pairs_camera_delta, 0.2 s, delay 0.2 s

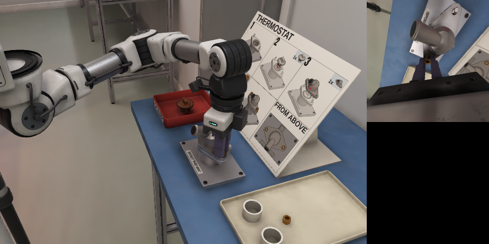R 88 62 743, 0 81 58, 52 -50 69, 14. Camera 568, 0 -81 -58

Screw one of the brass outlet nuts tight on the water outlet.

position x=+0 y=+0 z=+0 grip=+15
